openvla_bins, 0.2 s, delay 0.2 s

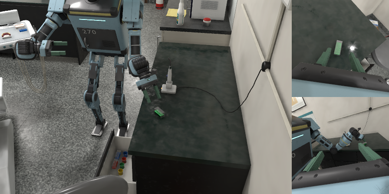R -453 -272 1569, 99 -3 16, 14 58 -80, 110. L 44 9 1546, 38 93 1, -81 34 -47, 58. Camera 1432, 0 -81 -59

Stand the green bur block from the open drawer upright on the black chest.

128 128 128 128 128 128 255 121 117 123 115 133 121 149
